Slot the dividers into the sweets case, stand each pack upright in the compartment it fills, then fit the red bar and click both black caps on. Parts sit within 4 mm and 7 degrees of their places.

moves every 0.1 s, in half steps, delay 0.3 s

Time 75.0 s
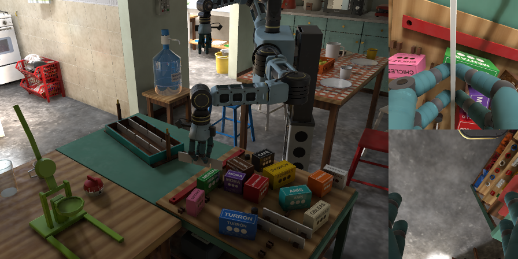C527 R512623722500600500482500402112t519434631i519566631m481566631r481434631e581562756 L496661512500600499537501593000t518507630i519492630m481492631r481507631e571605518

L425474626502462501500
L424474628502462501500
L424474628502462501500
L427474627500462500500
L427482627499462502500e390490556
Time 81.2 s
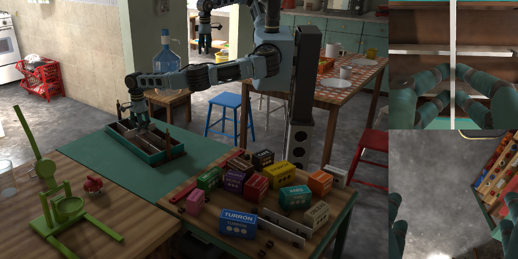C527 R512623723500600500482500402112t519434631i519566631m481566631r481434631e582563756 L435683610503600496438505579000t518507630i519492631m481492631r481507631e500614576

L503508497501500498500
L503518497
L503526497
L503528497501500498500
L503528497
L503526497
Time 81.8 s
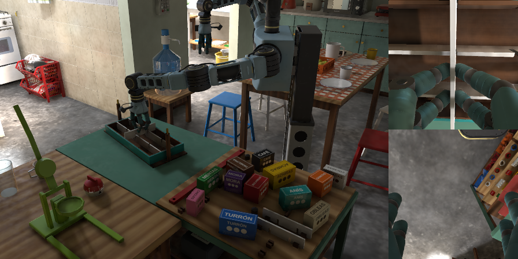C527 R513623723500600500482500402112t519434631i519566631m481566631r481434631e582563756 L435684610503600497439505579000t518507630i519492631m481492631r481507631e500616577

hold
L503508497
hold
hold
hold
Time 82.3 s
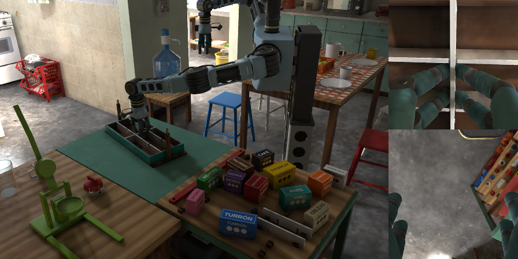C527 R513623723500600500482500402112t519434631i519566631m481566631r481434631e582563756 L435690610504600497439505579000t518507630i519492630m481492631r481507631e501618578

L503500497t500491496i500516492m500518491r500483491
Lt500501500i500501500m500501500r500501500
Lt500502500i500498500m500498500r500502500
L503496497t500504500i500496500m500496500r500504500
L503480497t500508500i500491500m500491500r500508500
L504458495500498500500t500509500i500491500m500491500r500509500
L513436486500496500500t500506500i500494500m500494500r500506500
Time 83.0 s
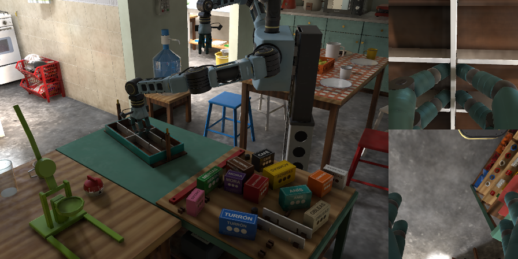C527 R513623723500600500482500402112t519434631i519566631m481566631r481434631e582563756 L435689609504600497439505579004t518510631i519490631m481490631r481510631e501618578

L524424471502492501500i500498500
L542422444502484501500
L560426419502476501500
L575430400501468498500
L581430389501466498500
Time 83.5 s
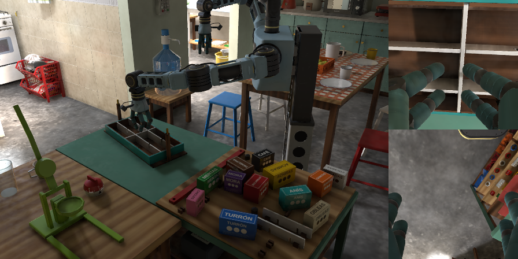C527 R513623723500600500482500402112t519434631i519566631m481566631r481434631e582563756 L438677605503600497435504576019t518518631i519482631m481482631r481518631e502612567

L585428387501464498500
L585430387502464496500
L587438386500464496500
L589452382500464496500
L591472378499462497500
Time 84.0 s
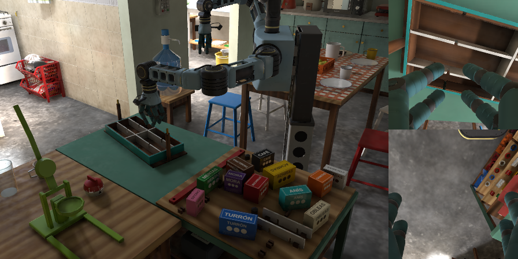C527 R513623722500600500482500402112t519434631i519566631m481566631r481434631e582563756 L455661582502600499418502557019t518518631i519482631m481482631r481518631e518606539

L592490375501460498500
L595506374501460498500
L595516374501460498500
L594520375499462497500
L594520375498462499500e623504478
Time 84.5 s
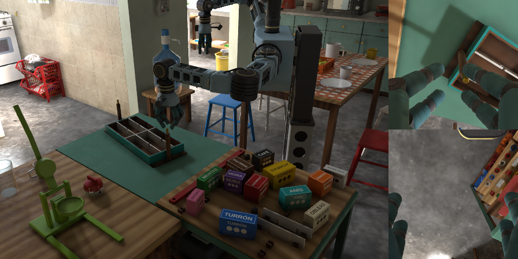C527 R513623722500600500482500402112t519434631i519566631m481566631r481434631e581563756 L477656553502600501404502528019t518518631i519482631m481482631r481518631e543605522

Re498504499 L594520375498462499500e619506489
L596520376498460499500e615504496
L596520376500460500500e605502505
L594522375498460499500e594500509
L594522375498462499500e584502513
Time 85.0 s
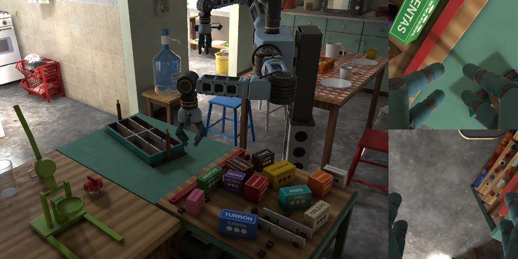C527 R513623722500600500482500402112t519434631i519566631m481566631r481434631e581563756 L496660528502600501400502502019t518518631i519482631m481482631r481518631e571605518

L593520377498462499500e572500514
L593520377498462499500e559506519
L593520377498460499500
L594520375497460501500
L594520375497460501500
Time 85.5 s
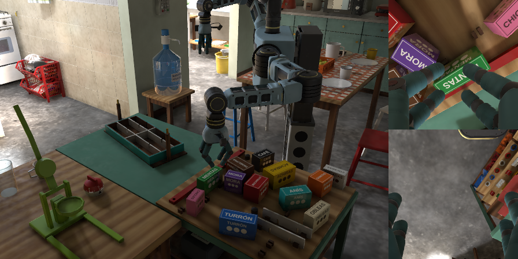C527 R512623722500600500482500402112t519434631i519566631m481566631r481434631e581563756 L516665501501600502404502473019t518518631i519482631m481482631r481518631e589606521

L594520375497462501500e511506505
L593520377496462500500e500508500
L593520379496462498500e485512495
L589520382496462498500
L579516395496466498500
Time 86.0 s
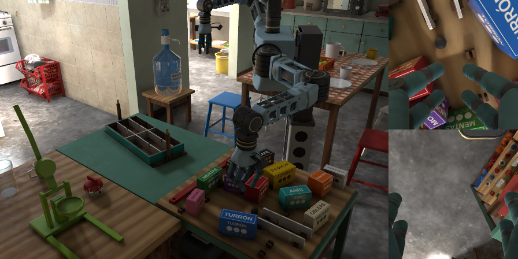C527 R513623722500600500482500402112t519434631i519566631m481566631r481434631e581563756 L537670473500600502416501445019t518518631i519482631m481482631r481518631e594607523

L569514408496472500500
L553508429496478500500
L538506449496484500500
L522502470496490498500
hold
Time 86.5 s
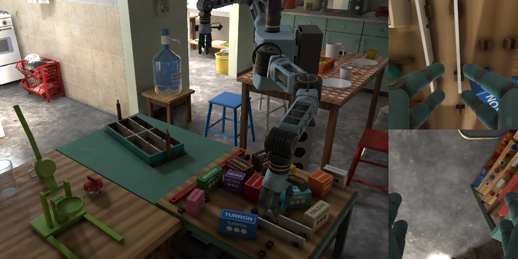C527 R513623722500600500482500402112t519434631i519566631m481566631r481434631e581562756 L555674450499600502433501426019t518518631i519482631m481482631r481518631e584609520

L502498496
hold
hold
hold
hold
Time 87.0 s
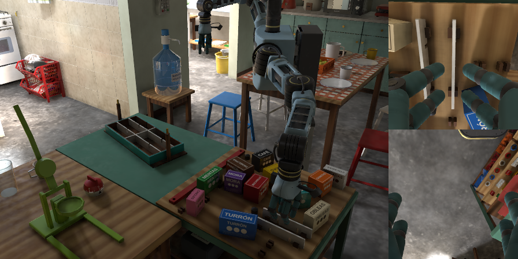C527 R513623722500600500482500402112t519434631i519566631m481566631r481434631e581562756 L556675447500600501435500424019t518518631i519482631m481482631r481518631e580609519

L498498504
hold
hold
L501498503
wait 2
L501518503i500501500m500502499r500499500
L500538504t500497499i500506498m500507498r500494498
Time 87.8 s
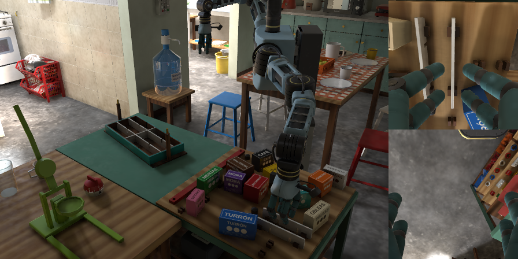C527 R513623722500600500482500402112t519434631i519566631m481566631r481434631e581562756 L556675447500600500435500424019t518518631i519482631m481482631r481518631e581609519

L500556504t500501500i500501500m500501500r500499500
L501560503t500498500i500504499m500505499r500495499
L502554501t500502501i500498501m500498501r500501501
L502542501t500498500i500503499m500503499r500496499
L501522503t500500501i500498501m500497501r500503501
hold
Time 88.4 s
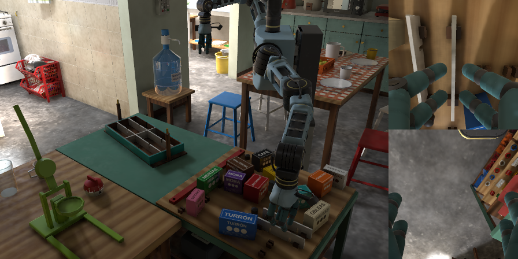C527 R513623722500600500482500402112t519434631i519566631m481566631r481434631e581562756 L556685448500600501435501424015t518517630i519486630m481486630r481514630e577614519

L501500503
hold
Li500499500m500499500
Lt500494500i500505500m500506500r500494500
Lm500506500
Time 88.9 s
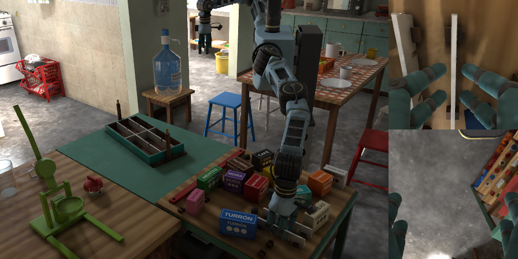C527 R513623722500600500482500402112t519434631i519566631m481566631r481434631e581562756 L556689448500600500435500424017t518517632i519484631m481484631r481516631e576615519

Lt500494500
Lt500494500i500505500m500506500r500494500
Lt500494500i500505500m500506500r500494500
Lt500494500i500505500m500506500r500494500
Lt500495497i500506497m500507497r500494497
Lt501487492i500518490m500519489r500482489
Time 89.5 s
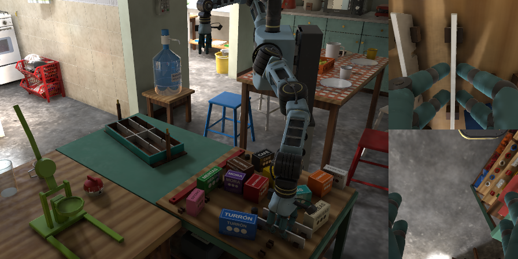C527 R513623722500600500482500402112t519434631i519566631m481566631r481434631e581562756 L556689448500600500435500424003t518509632i519490631m481490632r481510631e576615519

L502496501t501480488i500529482m500530480r500471481
L504480502t500478487i500531480m500532478r500469479
L500458504t500479488i500530480e525486502
L489440519500496500500
L475432537500492500500
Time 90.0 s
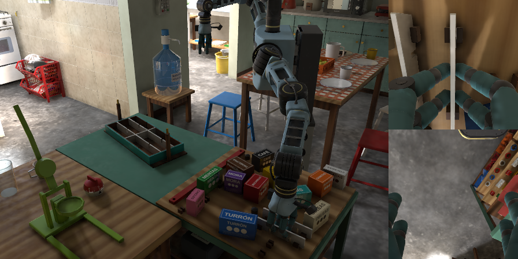C527 R513623722500600500482500402112t519434631i519566631m481566631r481434631e581562756 L556689448500600500435500424000t519507631i519492631m481492631r481507631e577615519

L454432565500486500500
L436436590500480500500
L422448608500476500500e556476518
L415458618502474501500e535486511
L409468622502472501500e517490505
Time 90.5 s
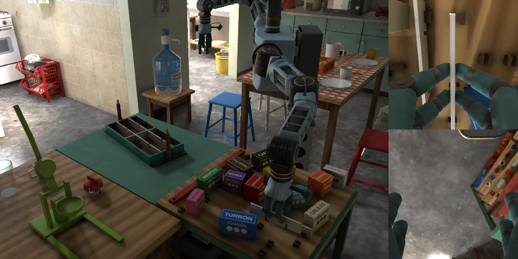C527 R513623722500600500482500402112t519434631i519566631m481566631r481434631e581563756 L550676455500600500440500420000t518507631i519492631m481492631r481507631e589608521

L408472624504472502500e505492502
L408474625504472502500e493496497
L410474626504472502500e482496492
L410474626504472502500e468498488
L410474626502472501500e456500485
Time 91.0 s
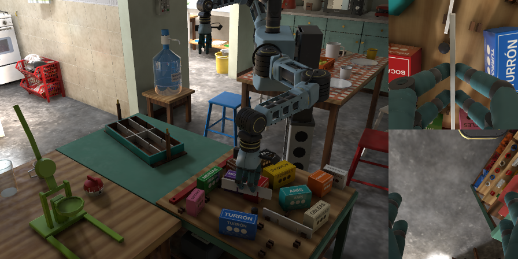C527 R513623722500600500482500402112t519434631i519566631m481566631r481434631e581563756 L528667483500600499459499409000t519507631i519492631m481492631r481507631e594605523

L408474624502472501500e444502482
L408474624502472501500
L408476624504470502500
L410474626504470502500
L410474626502472501500
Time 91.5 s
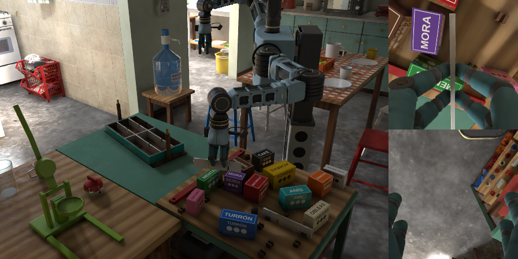C527 R513623722500600500482500402112t519434631i519566631m481566631r481434631e581563756 L510662507500600499477499403000t519507631i519492631m481492631r481507631e584605519

L410474626502472501500
L410474624502472501500
L410474624502472501500
L410474624502472501500
L411476623501472503500
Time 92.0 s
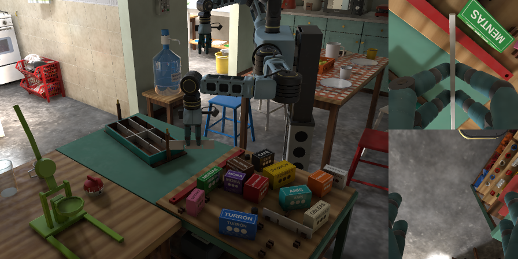C527 R512623722500600500482500402112t519434631i519566631m481566631r481434631e581563756 L489657534501600499499499400000t519507630i519492631m481492631r481507631e561604518

Re498498499 L411480623501472503500e377494551
L414488622501472503500
L415510618501474503500
L416534616501474503500
L417552614499474502500t500480489
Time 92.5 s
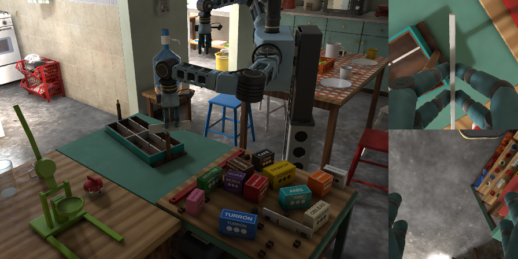C527 R512623722500600500482500402112t519434631i519566631m481566631r481434631e581562756 L469652560501600500521500402000t519507630i519492631m481493631r481507631e533604527

L418560612499474502500
L419562611501476503500
L423562606500476504500
L432554595500478504500
L442546582500480504500
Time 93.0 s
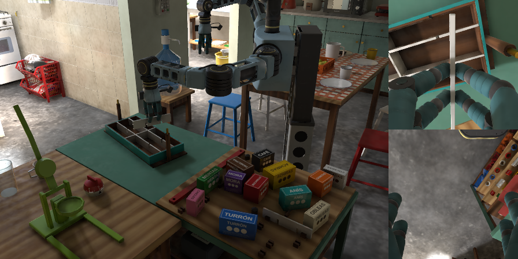C527 R512623723500600500482500402112t519434631i519566631m481566631r481434631e581562756 L448662588502600500541499409000t519507631i519492631m481493631r481507631e511607547

L455534563500486504500
L467526545500490504500
L481516522
L492506508
hold
